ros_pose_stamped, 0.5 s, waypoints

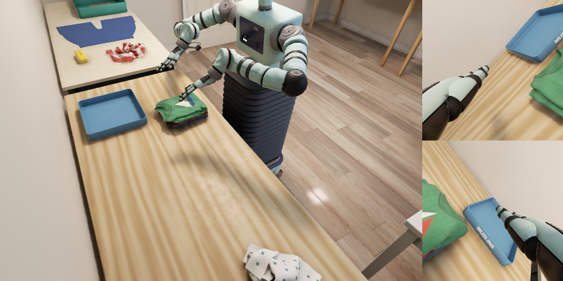R 460 -140 176, 11 1 -99, 99 10 11, 25, tips 47 87 63, 22 120 82, 4 129 86. L 487 163 194, 10 -1 -99, -99 11 -10, 25, tips 47 -87 62, 22 -121 81, 3 -129 86. Base. Camera 946 982 851, -39 -61 -69, -85 53 1
right_pose: {position: {x: 0.4595, y: -0.1400, z: 0.1765}, orientation: {x: 0.670, y: 0.740, z: 0.039, w: 0.036}}
right_gripper: {position: 0.0249}
right_thumb: {thumb_x: 0.0469, thumb_y: 0.0871, thumb_z: 0.0627}
right_index: {index_x: 0.0223, index_y: 0.1203, index_z: 0.0815}
right_middle: {middle_x: 0.0035, middle_y: 0.1288, middle_z: 0.0860}
left_pose: {position: {x: 0.4867, y: 0.1627, z: 0.1944}, orientation: {x: -0.668, y: 0.743, z: -0.038, w: 0.034}}
left_gripper: {position: 0.0250}
left_thumb: {thumb_x: 0.0465, thumb_y: -0.0871, thumb_z: 0.0625}
left_index: {index_x: 0.0224, index_y: -0.1208, index_z: 0.0810}
left_middle: {middle_x: 0.0032, middle_y: -0.1285, middle_z: 0.0859}
base: {forward: 0.0000, left: 0.0000, turn_left: 0.000}

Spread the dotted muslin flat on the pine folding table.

right_pose: {position: {x: 0.4507, y: -0.1525, z: 0.1822}, orientation: {x: 0.673, y: 0.738, z: 0.035, w: 0.034}}
right_gripper: {position: 0.0247}
right_thumb: {thumb_x: 0.0470, thumb_y: 0.0874, thumb_z: 0.0628}
right_index: {index_x: 0.0228, index_y: 0.1208, index_z: 0.0811}
right_middle: {middle_x: 0.0035, middle_y: 0.1293, middle_z: 0.0853}
left_pose: {position: {x: 0.4829, y: 0.1770, z: 0.2032}, orientation: {x: -0.669, y: 0.742, z: -0.035, w: 0.033}}
left_gripper: {position: 0.0249}
left_thumb: {thumb_x: 0.0469, thumb_y: -0.0866, thumb_z: 0.0629}
left_index: {index_x: 0.0225, index_y: -0.1201, index_z: 0.0816}
left_middle: {middle_x: 0.0033, middle_y: -0.1284, middle_z: 0.0860}
base: {forward: 0.0001, left: -0.0005, turn_left: 0.000}
